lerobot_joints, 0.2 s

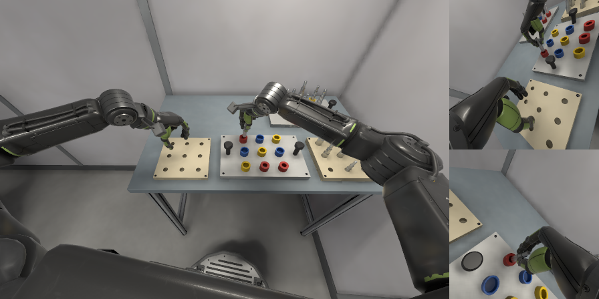R joints 77 16 -80 80 53 -65 42, 587 22 102, 0 1 -100, 90 43 0, 4, tips 15 36 124, 24 54 126, 7 56 125, -10 43 56, -22 42 51. L joints 75 72 -77 123 68 -57 30, 448 245 127, 1 -1 -100, -90 43 -1, 46, tips 15 -16 124, 23 -78 126, 7 -77 125, -10 -41 66, -21 -39 59. Torso joints 437. Base. Camera 99 16 551, 62 11 -77, 18 -98 0
{"right_j1.pos": 77.2, "right_j2.pos": 16.3, "right_j3.pos": -79.6, "right_j4.pos": 80.5, "right_j5.pos": 53.0, "right_j6.pos": -65.0, "right_j7.pos": 41.8, "right_grip.pos": 4, "right_thumb_x.pos": 15.5, "right_thumb_y.pos": 35.5, "right_thumb_z.pos": 124.5, "right_index_x.pos": 24.0, "right_index_y.pos": 54.1, "right_index_z.pos": 125.8, "right_middle_x.pos": 6.7, "right_middle_y.pos": 55.5, "right_middle_z.pos": 125.1, "right_ring_x.pos": -9.7, "right_ring_y.pos": 42.6, "right_ring_z.pos": 56.0, "right_little_x.pos": -22.0, "right_little_y.pos": 41.6, "right_little_z.pos": 51.1, "left_j1.pos": 74.9, "left_j2.pos": 72.2, "left_j3.pos": -77.5, "left_j4.pos": 122.8, "left_j5.pos": 67.7, "left_j6.pos": -57.1, "left_j7.pos": 29.8, "left_grip.pos": 48, "left_thumb_x.pos": 15.0, "left_thumb_y.pos": -16.4, "left_thumb_z.pos": 124.3, "left_index_x.pos": 23.4, "left_index_y.pos": -77.5, "left_index_z.pos": 125.5, "left_middle_x.pos": 6.9, "left_middle_y.pos": -77.4, "left_middle_z.pos": 125.4, "left_ring_x.pos": -10.1, "left_ring_y.pos": -40.5, "left_ring_z.pos": 65.9, "left_little_x.pos": -21.0, "left_little_y.pos": -39.1, "left_little_z.pos": 59.2, "t1.pos": 436.9, "forward.pos": 0.0, "left.pos": 0.0, "turn_left.pos": 0.0}

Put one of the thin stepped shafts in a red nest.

{"right_j1.pos": 77.2, "right_j2.pos": 15.7, "right_j3.pos": -78.2, "right_j4.pos": 77.5, "right_j5.pos": 57.4, "right_j6.pos": -65.3, "right_j7.pos": 38.9, "right_grip.pos": 0, "right_thumb_x.pos": 16.9, "right_thumb_y.pos": 44.6, "right_thumb_z.pos": 121.7, "right_index_x.pos": 23.2, "right_index_y.pos": 49.3, "right_index_z.pos": 123.9, "right_middle_x.pos": 6.3, "right_middle_y.pos": 51.9, "right_middle_z.pos": 123.8, "right_ring_x.pos": -9.8, "right_ring_y.pos": 42.8, "right_ring_z.pos": 55.8, "right_little_x.pos": -21.6, "right_little_y.pos": 41.7, "right_little_z.pos": 51.4, "left_j1.pos": 74.9, "left_j2.pos": 72.2, "left_j3.pos": -77.5, "left_j4.pos": 122.8, "left_j5.pos": 67.7, "left_j6.pos": -57.1, "left_j7.pos": 29.7, "left_grip.pos": 48, "left_thumb_x.pos": 14.7, "left_thumb_y.pos": -15.7, "left_thumb_z.pos": 124.8, "left_index_x.pos": 23.4, "left_index_y.pos": -78.2, "left_index_z.pos": 125.5, "left_middle_x.pos": 6.8, "left_middle_y.pos": -78.1, "left_middle_z.pos": 125.2, "left_ring_x.pos": -10.2, "left_ring_y.pos": -40.6, "left_ring_z.pos": 66.1, "left_little_x.pos": -21.1, "left_little_y.pos": -39.2, "left_little_z.pos": 58.9, "t1.pos": 436.9, "forward.pos": 0.1, "left.pos": 0.0, "turn_left.pos": 0.0}
